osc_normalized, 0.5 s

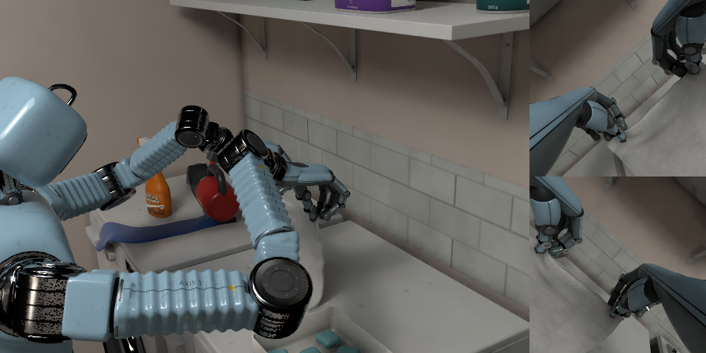R 635 -8 196, 10 1 -99, 99 12 10, 0, tips 16 78 127, 25 94 128, 7 95 128, -11 91 122, -27 93 106. L 637 165 193, 10 -1 -100, -99 13 -10, 1, tips 16 -76 126, 25 -93 127, 7 -94 127, -11 -90 122, -27 -93 106. Camera 22 -982 695, 43 84 -34, 88 -47 -6

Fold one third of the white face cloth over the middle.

[0.022, 0.000, -0.021, 0.000, 0.000, 0.000, 1.00, 0.000, 0.000, 0.000, 0.000, 0.000, 0.000, 0.000, 0.000, 0.000, 0.000, 0.000, 0.000, 0.000, 0.000, 0.000, 0.029, -0.003, -0.015, 0.000, 0.000, 0.000, 1.00, 0.000, 0.000, 0.000, 0.000, 0.000, 0.000, 0.000, 0.000, 0.000, 0.000, 0.000, 0.000, 0.000, 0.000, 0.000]
